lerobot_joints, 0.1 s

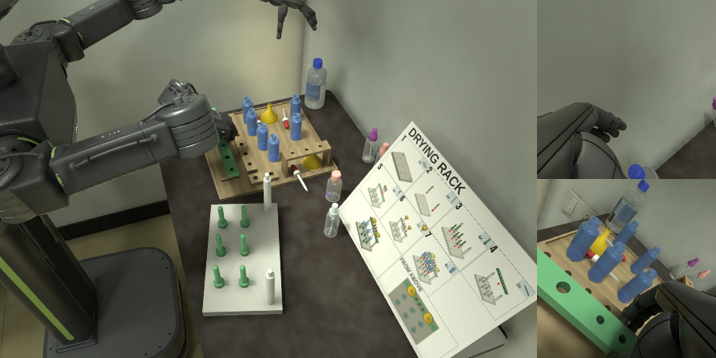R joints 100 -1 -115 102 56 -73 111, 458 106 76, 0 0 -100, 100 7 0, 25, tips 13 20 104, 19 57 105, 5 57 105, -8 35 48, -18 34 43. L joints 94 43 -78 63 87 -55 19, 712 260 280, 14 -28 -95, -98 8 -17, 81, tips 13 10 103, 18 -89 104, 3 -90 105, -11 -90 102, -24 -88 86. Torso joints 638. Base. Camera 383 -762 875, 15 65 -75, 97 -24 -1
{"right_j1.pos": 99.7, "right_j2.pos": -1.0, "right_j3.pos": -114.7, "right_j4.pos": 102.0, "right_j5.pos": 55.9, "right_j6.pos": -72.5, "right_j7.pos": 110.6, "right_grip.pos": 31, "right_thumb_x.pos": 12.5, "right_thumb_y.pos": 20.1, "right_thumb_z.pos": 104.4, "right_index_x.pos": 19.4, "right_index_y.pos": 57.4, "right_index_z.pos": 105.3, "right_middle_x.pos": 4.6, "right_middle_y.pos": 57.3, "right_middle_z.pos": 105.1, "right_ring_x.pos": -8.5, "right_ring_y.pos": 34.9, "right_ring_z.pos": 47.7, "right_little_x.pos": -17.9, "right_little_y.pos": 34.2, "right_little_z.pos": 43.1, "left_j1.pos": 93.9, "left_j2.pos": 42.5, "left_j3.pos": -78.5, "left_j4.pos": 62.9, "left_j5.pos": 86.7, "left_j6.pos": -55.0, "left_j7.pos": 19.4, "left_grip.pos": 100, "left_thumb_x.pos": 12.6, "left_thumb_y.pos": 10.3, "left_thumb_z.pos": 103.3, "left_index_x.pos": 17.7, "left_index_y.pos": -89.1, "left_index_z.pos": 104.2, "left_middle_x.pos": 3.3, "left_middle_y.pos": -89.6, "left_middle_z.pos": 105.2, "left_ring_x.pos": -10.5, "left_ring_y.pos": -90.1, "left_ring_z.pos": 102.1, "left_little_x.pos": -23.7, "left_little_y.pos": -87.9, "left_little_z.pos": 85.7, "t1.pos": 637.6, "forward.pos": 0.0, "left.pos": 0.0, "turn_left.pos": 0.0}

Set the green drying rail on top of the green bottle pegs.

{"right_j1.pos": 103.7, "right_j2.pos": 1.1, "right_j3.pos": -112.4, "right_j4.pos": 104.0, "right_j5.pos": 60.0, "right_j6.pos": -73.1, "right_j7.pos": 108.3, "right_grip.pos": 12, "right_thumb_x.pos": 14.4, "right_thumb_y.pos": 40.4, "right_thumb_z.pos": 97.9, "right_index_x.pos": 18.9, "right_index_y.pos": 45.8, "right_index_z.pos": 102.3, "right_middle_x.pos": 4.4, "right_middle_y.pos": 46.9, "right_middle_z.pos": 101.2, "right_ring_x.pos": -9.0, "right_ring_y.pos": 35.4, "right_ring_z.pos": 47.3, "right_little_x.pos": -17.7, "right_little_y.pos": 34.5, "right_little_z.pos": 42.6, "left_j1.pos": 93.8, "left_j2.pos": 42.6, "left_j3.pos": -78.5, "left_j4.pos": 62.9, "left_j5.pos": 86.6, "left_j6.pos": -54.9, "left_j7.pos": 19.4, "left_grip.pos": 100, "left_thumb_x.pos": 12.6, "left_thumb_y.pos": 10.3, "left_thumb_z.pos": 103.3, "left_index_x.pos": 17.7, "left_index_y.pos": -89.1, "left_index_z.pos": 104.2, "left_middle_x.pos": 3.3, "left_middle_y.pos": -89.6, "left_middle_z.pos": 105.2, "left_ring_x.pos": -10.5, "left_ring_y.pos": -90.1, "left_ring_z.pos": 102.1, "left_little_x.pos": -23.7, "left_little_y.pos": -87.9, "left_little_z.pos": 85.7, "t1.pos": 639.2, "forward.pos": 0.0, "left.pos": -0.1, "turn_left.pos": 0.0}
